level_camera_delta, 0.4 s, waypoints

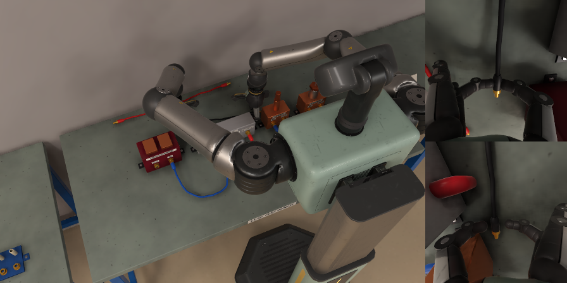R 120 1366 1025, -3 100 0, -20 0 98, 28, tips 0 -24 129, 23 101 131, 0 22 131, -23 102 129. L -198 1348 957, -3 100 -2, 19 -2 -98, 8, tips 0 15 128, 23 -89 140, 0 -10 129, -23 -80 144. Base. Camera 1372, -3 84 54, 100 4 0

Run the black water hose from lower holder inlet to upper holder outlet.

R499506500500500500501t500500500i500503497m500500500r500500500 L500500500500500500492t500488493i500500500m500519488r500500500 B500500500
